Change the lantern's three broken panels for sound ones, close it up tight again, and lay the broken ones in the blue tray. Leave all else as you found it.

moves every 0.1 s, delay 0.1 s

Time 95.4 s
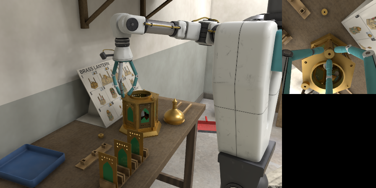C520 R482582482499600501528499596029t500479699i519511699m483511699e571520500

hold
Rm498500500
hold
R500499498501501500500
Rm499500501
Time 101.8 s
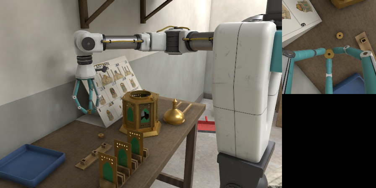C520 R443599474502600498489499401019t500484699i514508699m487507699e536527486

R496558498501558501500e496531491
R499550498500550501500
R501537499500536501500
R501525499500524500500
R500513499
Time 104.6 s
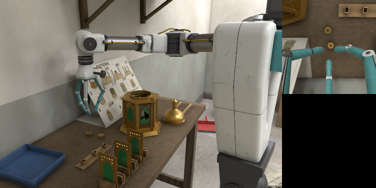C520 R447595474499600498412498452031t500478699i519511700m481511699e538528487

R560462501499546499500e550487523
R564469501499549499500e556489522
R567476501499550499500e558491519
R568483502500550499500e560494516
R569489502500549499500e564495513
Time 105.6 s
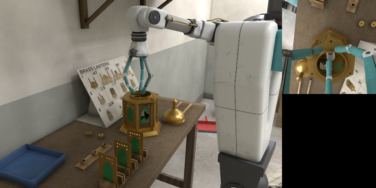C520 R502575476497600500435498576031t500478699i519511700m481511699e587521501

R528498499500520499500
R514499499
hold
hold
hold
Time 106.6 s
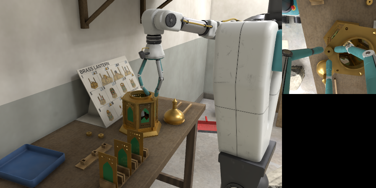C520 R514579475498600500460499591031t500478699i519511700m481511699e599522500

hold
R500501498
hold
hold
hold
Rt500504500i495498500m503498500
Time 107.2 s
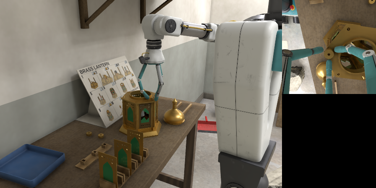C520 R514583475498600501460499592031t500478699i519511700m481511699e600523500

hold
Rt500504500m503498500
Rt500504500i496497500m503498500
Rt500504500i495497500m503498500
Rt500499500i500500499m503498500
R500499499500488500500t500503499i495497498m503498499
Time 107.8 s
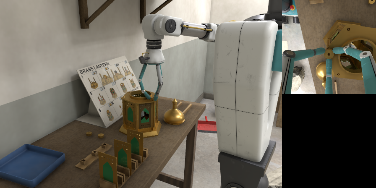C520 R514583475498600501460499592021t500483700i514508700m485509699e600523500

R500499499500465500500t500509497i487493495m511494496
R500499499500445500500t500513496i484490494m514492494e505498500
R501498498500433500500m514493495
R501498499500430500500i487490495
R501498499500429500500t500512496i485490494m515493494
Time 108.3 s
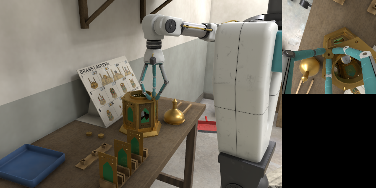C520 R514583476498600499414499551019t500484699i513508699m486508699e600523500

R501498499500429500500t500513495i483489493m517491493
R501498499501428500500t500515495i480488492m519490493e502499499
R500498499501428500500t500515495i479488491m520489492
R500499499500428500500t500510497i486491494m514493495
R500499499500429500500i487492495
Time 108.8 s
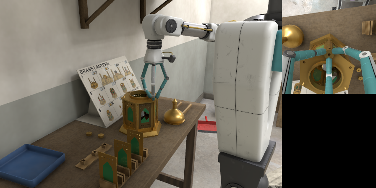C520 R513583477500600498413499451015t500486698i512506699m487507698e600523500

R500499499500429500500t500510497i484492494m515492494
R500498498500429500500t500512496i482491493m518490493e504499500
R500499498500428500500t500514496i479489492m520488492
R500499498500428500500t500514495
R500499498501428500500i479490492
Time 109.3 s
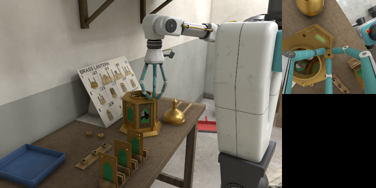C520 R512583477501600498498498400018t500485699i513506699m486508699e600523500

R500499498501428500500m521489492
R500499498500428500500e505499500
R500499498500429500500
R501499498500429500500
R501499498500429500500
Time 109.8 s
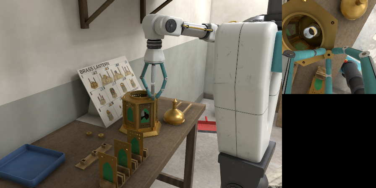C520 R512583476502600501585499448018t500485698i512506699m485507699e600523500

R501499498500428500500
R501499498500441500500i480492492m522490491
R501499498500463500500
hold
hold
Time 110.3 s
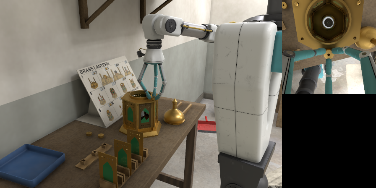C520 R512583475501600502596499528018t500485698i513506699m485508699e600524500

hold
hold
R502499498500502500500t500511497i484494495m517492494
R501498498500508500500t500504499i495498498m506497498
R501497498500528500500t500499500i501500500m499500500e503496499
R501496498500551500500t500499500i501501500m499501500
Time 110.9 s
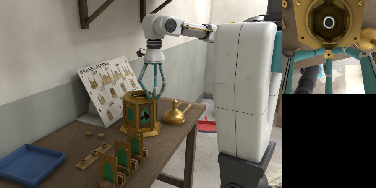C520 R512582475500600501597499525019t500484699i514506699m485508699e600524500

R501496498500567500500t500499500i500502500m498501500
R501497498500574500500t500498500i500502500m498501500
R500498498500575499500e501499500
R500498498500576499500m499500500
R500498498500576500500i503502500
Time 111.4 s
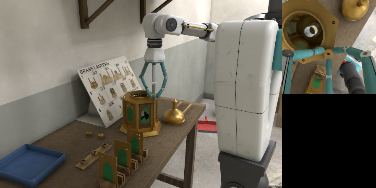C520 R512582476502600500575499434025t500481699i515508700m483510699e600523500

R500498498500576500500t500499500m499500500
R500499499500576500500m499501500e504496500
R499499499500576500500t500498501i501501500
R499499499500576500500
R500499498500576500500
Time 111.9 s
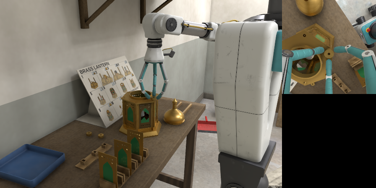C520 R512582477501600498474499403029t500479699i518510700m482510699e600522500

R500499498500576499500
R500499498500576499500
R500499499500576500500e502498499
R500499499500576500500
R500498499500576500500
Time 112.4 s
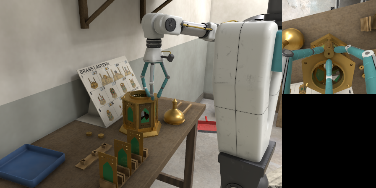C520 R513582477499600498402499480029t500479700i518510700m482510699e600523500

R500499499500576500500
R500499499500576500500
R500499499500576500500e506497500
R501498498500575500500
R500498498500575500500
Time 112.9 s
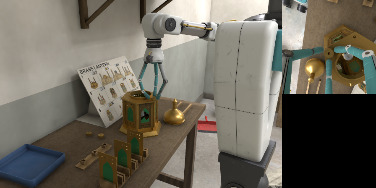C520 R514582476498600500439499579029t500479700i518510700m482510699e600522500

R500499498500576500500
R500501498500576500500
R501502499500576500500
R501503499501572500500e504499499
R500502499501551500500i501502500
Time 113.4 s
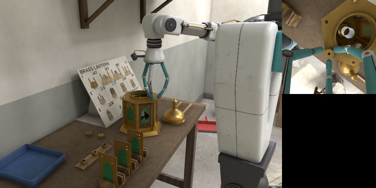C520 R513582475499600501543499590028t500479700i517509699m482510699e600522500

R500500499500527500500i502502501
R500499498
hold
Ri501500500
hold
Rt500506500i495497500m503498501
Ri496497500
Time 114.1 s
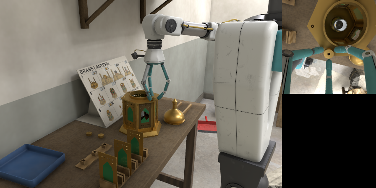C520 R513583475500600501571499571029t500479700i518511700m482510699e601522500

Rt500506500i495497500m504498500
Rt500501500i499499500m505497500
R500499499501487500500t500500499m505497499
R500499499501464500500t500504499i497498499m502499499
R499499499500442500500t500510497i491495497m507497497
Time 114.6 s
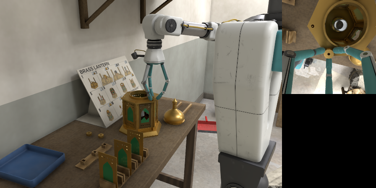C520 R513583475500600501568499573021t500482700i515509700m486508700e601522500

R499499498500429500500t500513496i488492495m511495495
R500499498500425500500m511494496e504500500
R500499499500424500500i491492496m511494496
R500498499500424500500t500510497i489492496m513493495
R500499499500424500500t500512497i486492495m514491495
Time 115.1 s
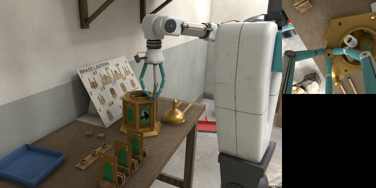C520 R514583475498600501480499598016t500486699i512508699m487507699e600522500

R500499499500424500500t500513496m515491494e502500499
R500499499500424500500i485492494
R500499499500424500500
R499499499500424500500
R499499499500423501500
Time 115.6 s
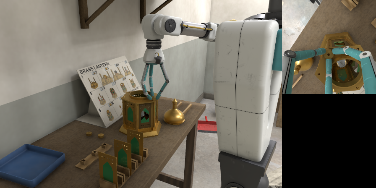C520 R514583476499600498403499525018t500485700i513508699m486508699e600522500

R499499499500423501500e504498500
R499499499500424501500
R499499499501424500500
R499499498501424500500
R499499498500424500500
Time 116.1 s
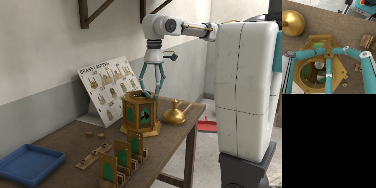C520 R513583477500600498435498424018t500484700i513508699m486508699e600523500

R499499498500424500500
R499499498500424500500e506499500
R500499498500423501500
R500499497500423501500
R500499497500423500500
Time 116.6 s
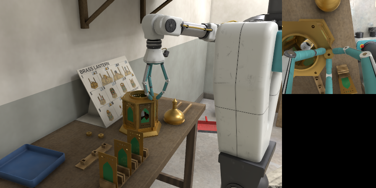C520 R512583476502600499539499408018t500485699i513508699m486508699e600523500

R500499497500424500500i484493494m516490494
R500499498500424500500e503500499
R500499498500424500500
R500499498500437500500
R500499497500460500500
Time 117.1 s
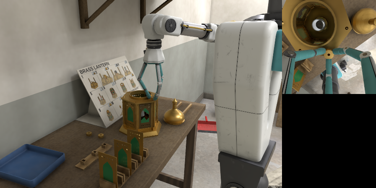C520 R512582475501600501600499494018t500485700i512509699m485508699e600523500

hold
hold
hold
hold
R501499498500502500500t500510497i489493496m513493495
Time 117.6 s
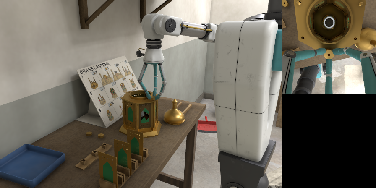C520 R512582475501600502596499529018t500485699i512509699m486508700e600524500

R501498498500508500500t500503499i496498499m504497499
R501497498500529500500t500499500i500501500m499500500
R501497497500551500500t500499500i501501500m499500500
R500496498500567500500t500499500i501502500m498501500e504496500
R500496498500573500500t500498500i501501500m498501500
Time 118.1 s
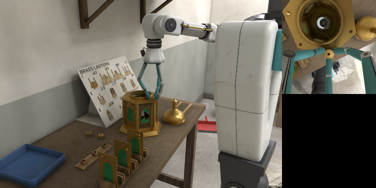C520 R512582475501600501600499492022t500483700i514510700m484509700e600524500

R500497499500575500500t500497500i503502500m497502500
R500498498500576500500t500497500m498501500
R500499498500576500500i502501500
R500499498500576500500i501499500e502498499
R500499498500575500500
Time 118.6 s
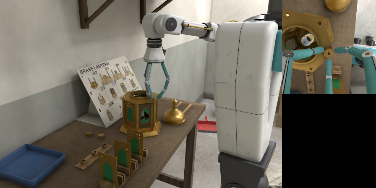C520 R512582476501600499539499408029t500479700i517512700m482510700e600523500

R500498499500575500500
R500499499500576499500
R500499499500576499500
R500499499500576500500e504498500
R500499498500576500500
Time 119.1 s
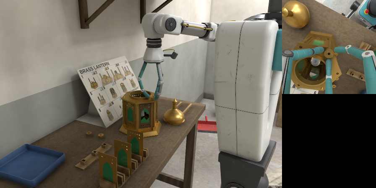C520 R513582477501600498435499424029t500479700i518511700m482510700e600523500

R500498498500576500500
R500498498500575500500
R500499499500575500500e503498499
R501499499500575500500
R501499499500576500500
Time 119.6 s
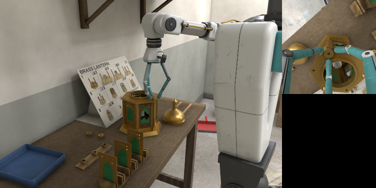C520 R514582477499600499403499524029t500479700i518511700m482510700e600522500

R500499499500576500500
R500499499500576500500e502498499
R500499498500576500500
R500500498500576500500
R500501498500576500500
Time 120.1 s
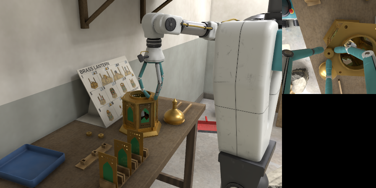C520 R514582475498600501478499598029t500479700i518511700m482510700e600521500

R500502499500575500500
R500502499501571500500i501501500e505499500
R500501499501551500500
R500500498500528500500
R500499498500510500500i502501501
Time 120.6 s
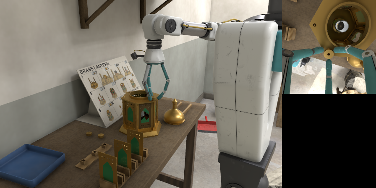C520 R513583475500600502568499574029t500479700i517510699m482510700e600521500

R500499498
hold
hold
Rt500506500i495497500m505497500
hold
Rt500506500i495497500m505497500
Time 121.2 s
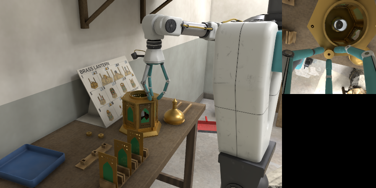C520 R513583475500600502571499570024t500482700i516510700m484509700e600521500

Rt500502499i498499499m502499499
Rt500506498i492495497m507496497
Rt500511496i486492495m513493495
Rt500514495i483489493m517491493
hold
R500498499500487500500
R500498499500463500500m515490494
R500498499500441500500
R500498499500429500500
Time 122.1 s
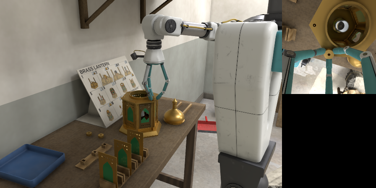C520 R513583475500600502560499580018t500485699i513509699m486508699e600521500

R500498498500425500500m515492494e504499500
R500498498500424500500i487490494
R500499498500424500500
R500499498500423500500
R500499498500423500500i488489495m514491495
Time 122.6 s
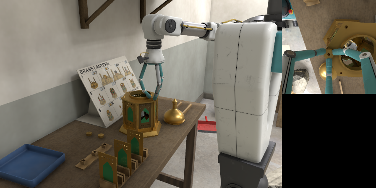C520 R514583476498600500459499591015t500486699i510509699m488507699e600522500

R500499498500423500500i488489495e503499499
R501499499500424500500
R501499499500424500500
R500499499500424500500
R500499499500424500500i488487494
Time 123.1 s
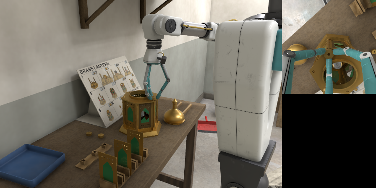C520 R514583477499600498400499503018t500484699i512510699m487508699e600522500

R500499499500424500500
R500499499500424500500e503499500
R500499499501423500500i488487494m514489494
R500499499501423500500
R500499499501423500500
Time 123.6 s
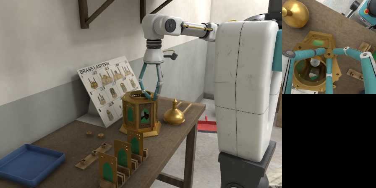C520 R512583477501600498453498412018t500484699i512510699m487508699e600522500

R500499499500424500500
R500499499500424500500e502499499
R500499499500424500500
R500499499500424500500
R500499499500424500500
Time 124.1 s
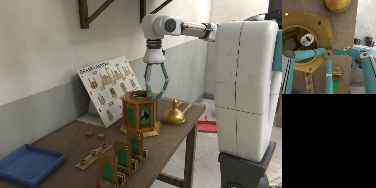C520 R512582476502600500559498419018t500484699i512510699m487508699e600523500

R500499499500423500500
R500499499500423501500e503499499
R500499499500437501500i489486494m514488494
R500499498500461501500
hold
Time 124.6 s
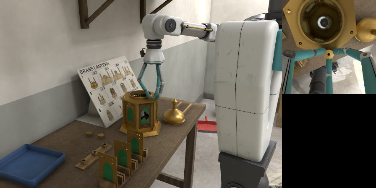C520 R512582475501600501599499515018t500484699i512509699m487508699e600523500

R499499498
hold
hold
R499498498500502500500t500510497i492489496m510491495
R499498498500507500500t500503499i497496499m504497499
R500497498500528500500t500499500i501500500m499500500
